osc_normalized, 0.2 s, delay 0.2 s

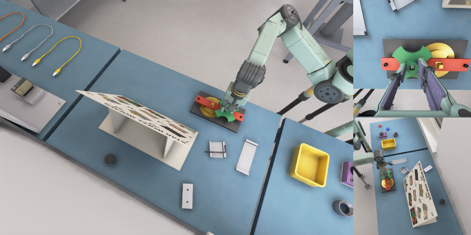R 671 79 71, 0 0 -100, 90 -43 0, 28. Base. Camera 908 441 776, -1 -40 -92, -100 -2 2

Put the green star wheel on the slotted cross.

[-0.002, 0.002, 0.006, 0.000, 0.000, 0.000, 0.07, 0.000, 0.000, 0.000]
